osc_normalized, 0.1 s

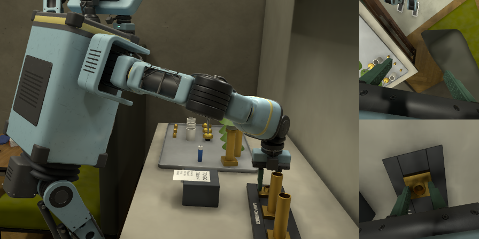R 378 -579 866, 0 -1 -100, 70 -72 1, 38. L 353 249 1213, 0 0 -100, 0 100 0, 110. Base. Camera -516 -1195 1382, 62 73 -28, 77 -64 4

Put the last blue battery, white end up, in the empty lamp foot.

[0.001, 0.000, 0.044, 0.000, 0.000, 0.000, 0.32, 0.000, 0.000, 0.000, 0.000, 0.000, 0.000, -1.00, 0.000, 0.000, 0.000]
